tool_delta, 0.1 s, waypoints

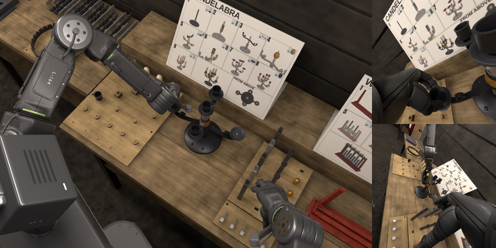R 190 866 220, 0 100 0, -18 0 98, 81, tips 13 -10 103, 18 89 104, 3 89 105, -11 90 102, -24 88 86. L -35 1039 622, -1 100 0, -16 0 -99, 22, tips 13 -21 104, 21 -56 105, 5 -56 105, -9 -36 47, -18 -35 43. Base. Camera 1190, 1 89 46, 100 -1 0

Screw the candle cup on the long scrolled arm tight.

R500499500 L500501500500500496487t500501500i499500500m500499500r501501500l500500501 B500500500
